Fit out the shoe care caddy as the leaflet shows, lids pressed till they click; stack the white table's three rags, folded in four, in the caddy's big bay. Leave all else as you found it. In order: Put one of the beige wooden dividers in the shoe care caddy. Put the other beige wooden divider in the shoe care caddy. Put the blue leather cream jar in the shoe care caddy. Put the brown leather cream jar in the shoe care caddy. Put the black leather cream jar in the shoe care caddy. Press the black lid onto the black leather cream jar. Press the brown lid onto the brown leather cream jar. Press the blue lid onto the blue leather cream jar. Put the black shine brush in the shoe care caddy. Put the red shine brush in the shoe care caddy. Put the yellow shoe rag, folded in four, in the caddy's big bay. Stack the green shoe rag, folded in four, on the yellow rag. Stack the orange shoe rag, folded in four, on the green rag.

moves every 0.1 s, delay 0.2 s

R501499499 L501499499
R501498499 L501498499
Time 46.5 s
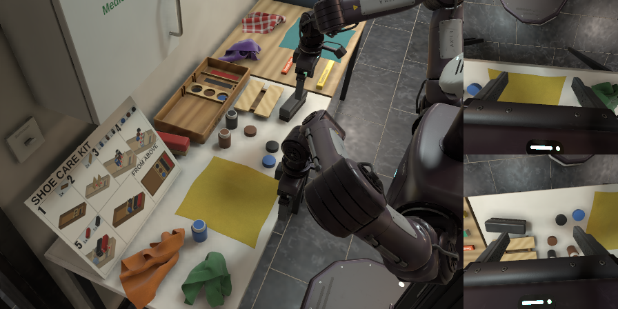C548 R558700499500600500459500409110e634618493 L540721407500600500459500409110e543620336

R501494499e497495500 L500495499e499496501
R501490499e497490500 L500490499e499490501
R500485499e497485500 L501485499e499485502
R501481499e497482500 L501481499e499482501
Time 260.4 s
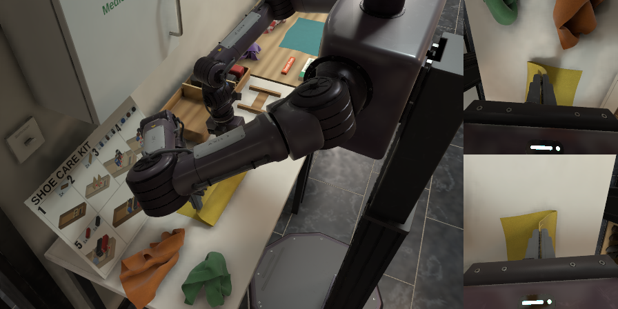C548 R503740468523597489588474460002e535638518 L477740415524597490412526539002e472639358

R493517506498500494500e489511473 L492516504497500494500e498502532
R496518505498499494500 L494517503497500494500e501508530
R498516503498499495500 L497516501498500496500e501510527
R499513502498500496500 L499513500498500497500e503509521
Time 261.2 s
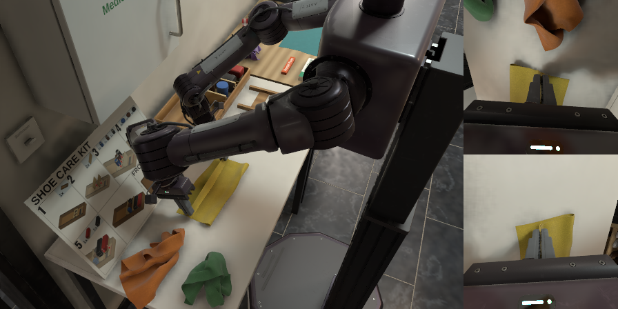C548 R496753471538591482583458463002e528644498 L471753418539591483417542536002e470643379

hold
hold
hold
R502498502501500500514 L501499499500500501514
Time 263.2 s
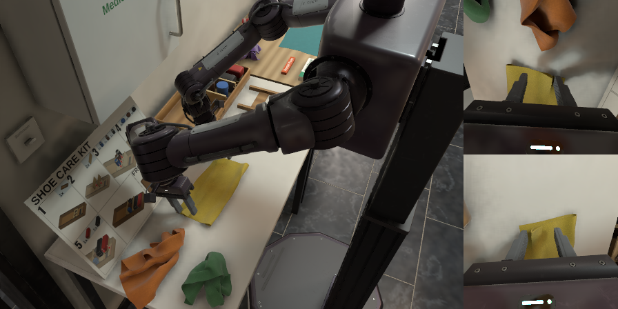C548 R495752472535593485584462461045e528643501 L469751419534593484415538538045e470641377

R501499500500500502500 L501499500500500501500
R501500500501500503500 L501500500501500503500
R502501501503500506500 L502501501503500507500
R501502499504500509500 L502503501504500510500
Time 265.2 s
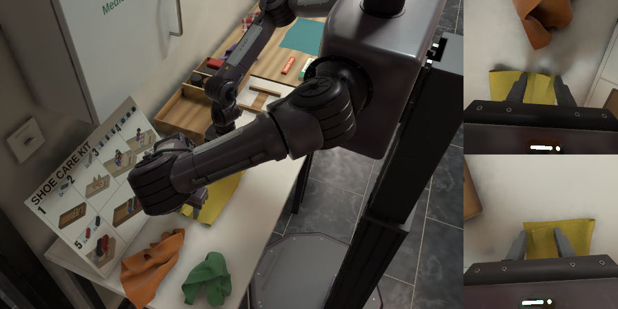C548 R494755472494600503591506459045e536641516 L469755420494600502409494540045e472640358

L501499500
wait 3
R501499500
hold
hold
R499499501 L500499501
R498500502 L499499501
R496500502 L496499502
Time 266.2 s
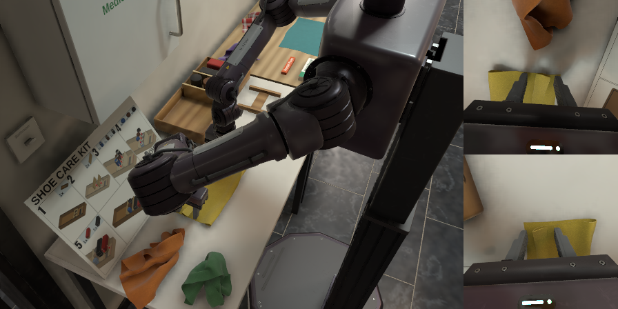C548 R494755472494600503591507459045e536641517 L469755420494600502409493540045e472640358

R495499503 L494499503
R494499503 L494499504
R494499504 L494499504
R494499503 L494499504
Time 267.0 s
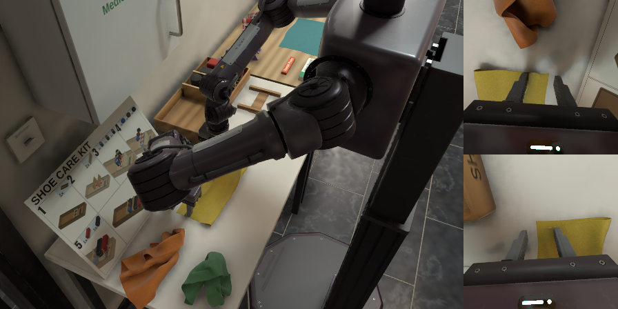C548 R488755474494600503591507459045e535641515 L463755422494600502409493540045e472640361

R499499501 L498499502
R500499501 L500499501
hold
hold
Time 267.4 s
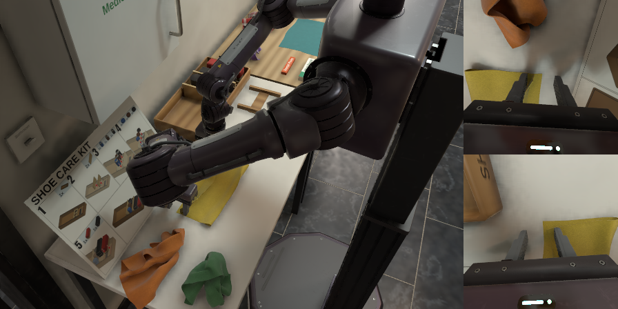C548 R486755475494600503591507459045e534641515 L461755423494600502409493540045e471640363

R500500501 L500499500
R499500501 L499499501
R497499502 L497499502
R496499503e495497494 L495499503
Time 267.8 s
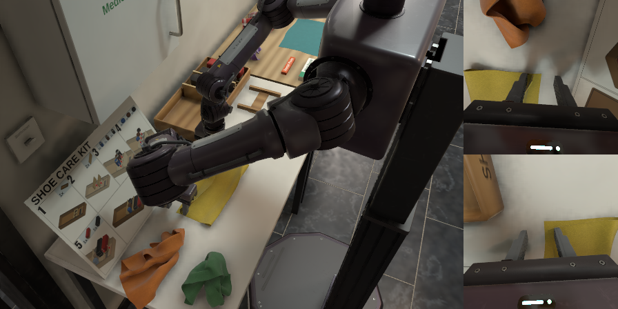C548 R485755475494600503591507459045e534641514 L461755423494600502409493540045e471640363

R495499503e494496493 L494499504
R494499503e497500495 L493499503
R494499504 L494499503
R495499503 L494499504
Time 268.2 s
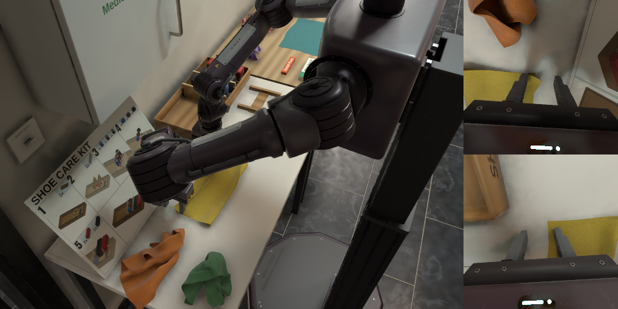C548 R483755477494600503591507459045e533640513 L458755425494600502409493540045e471640364

R497499502 L496499503
R499499501 L498499501
R500499501
hold
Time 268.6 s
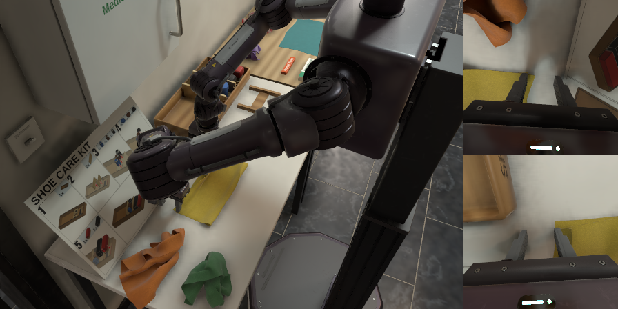C548 R481755478494600503591507459045e533640512 L455755426494600502409493540045e470640366

hold
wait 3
L501498500
R500498501 L501497500
R499495501 L502492500
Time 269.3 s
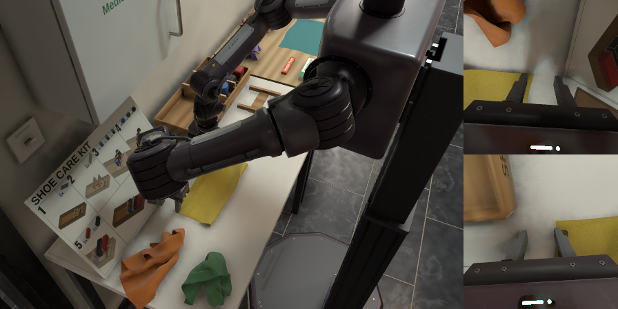C548 R480755478494600503591507459045e533640512 L455755426494600502409493540045e470640366

R498491502 L503487500
R499487502 L504485500501499500500
R500484501500499500500 L507484501501497500503
R502485499500496500500 L512487502501493500500
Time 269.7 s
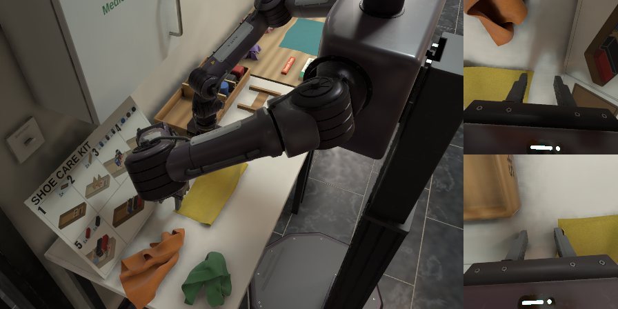C548 R479752478494600503591507459045e532639512 L455751426493600503409493540045e470638364

R503487499500494499503 L516491503502489500496
R504491499500490499503 L519494503503487500500
R504495499500487499496 L520495504503486500500
R505498498500485498500 L520495505503486500497
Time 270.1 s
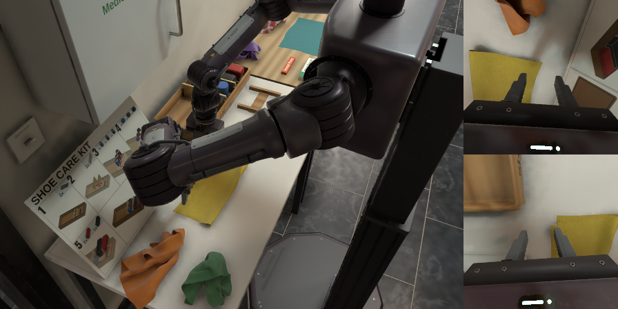C548 R480746478494600502594506465045e532636514 L461746427493600505404492528048e470637361

R504498498500485499495 L520495504503486500496
R504497498500485499495 L521495504503486500500
R505497499500485499497 L521495504503486500500
R505498498500484499500 L520496504503485500500e501503499
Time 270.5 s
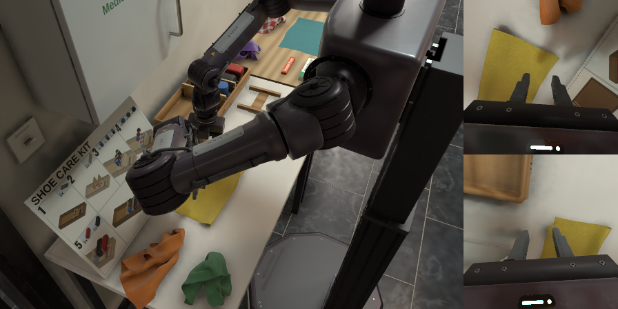C548 R481745477496600501599504487039e532633514 L469744428492599508401491505037e472639358

R504498498500484499500 L520495504504485500496e501502500
R504498498500485499500 L520495505504486500500
R505498498500485499497e495493494 L520496504503486500500
R505497498500485498500 L519496506502486500500
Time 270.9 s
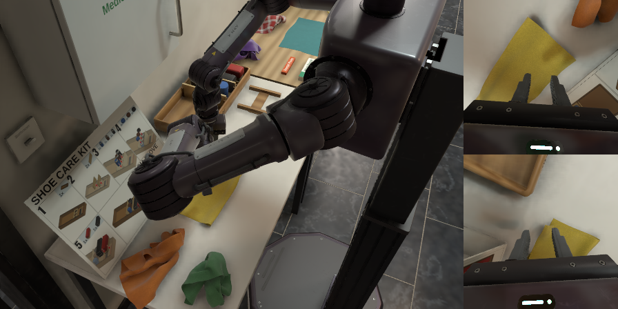C548 R482745476497600501599503512037e531631514 L478742430489599511402492482033e473640356

R504497498500485499500 L519497509502486500500
R505499499500485499500 L519500512502486500500
R504499499499485498500 L518501516501486499500
R504499498499485498500 L517502518501486499500
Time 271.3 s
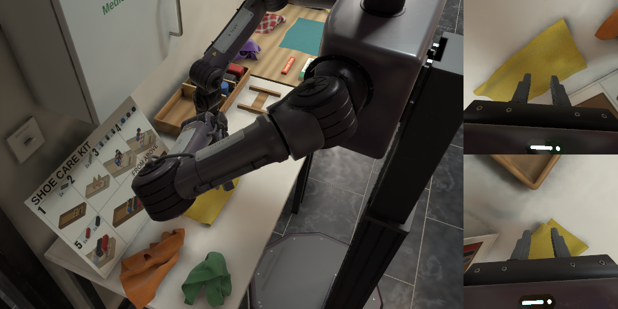C548 R484744475499600500594501535034e529627512 L486741433487598512408493461033e474643358

R504500498499485498503 L517502519501486499500
R505501497498485498500 L518503519500485498500
R504501497497485498500 L517503519500485499500
R505501498497485498495 L517503519500486499500
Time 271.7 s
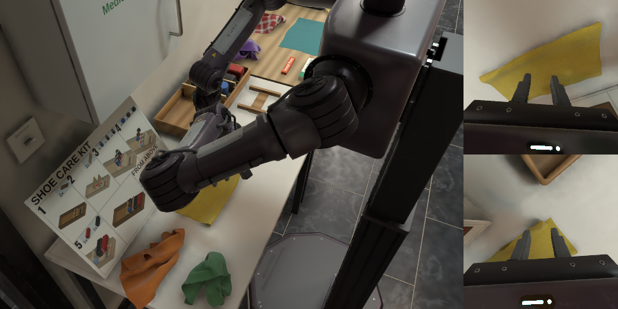C548 R485744474503600499583498556034e528626511 L493743441486598511419495441033e474650367

R505501498498485498500e500505498 L517502519501486499500e505511527
R504501497498485498500 L518502519501485499500
R504501498498485498505 L517502519500485499500
R504501498498485498500e498504495 L517503519500486498500
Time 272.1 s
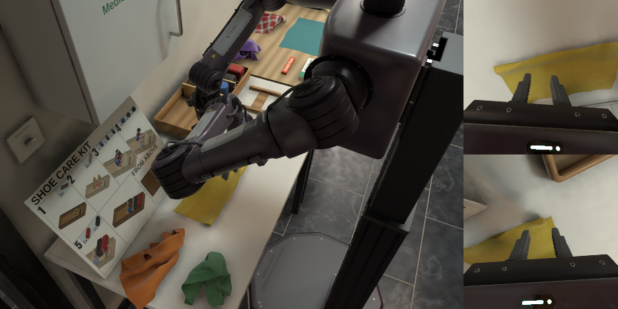C548 R487745473507600496567498574034e528626510 L501744450486599508435497424033e477656378

R505501498498486498500e499508497 L517503518501486498500
R505501497498488498500e499505496 L514502516501488499500
R503501498499490498500e499506495 L512502513500491500500
R502500499499493499500 L507501507500494500500
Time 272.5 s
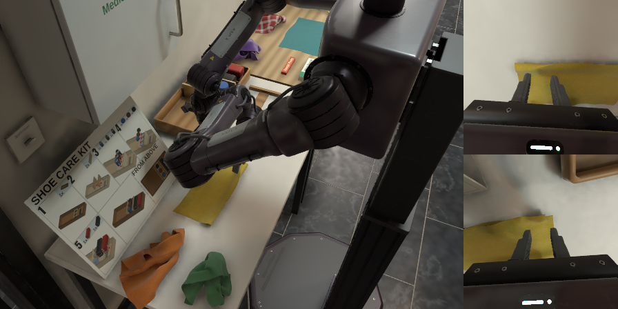C548 R488746472511599495549499587032e527627509 L508746458487599506453499412033e482661389

Re501507501 L503499503
R501499500500499500500
hold
hold
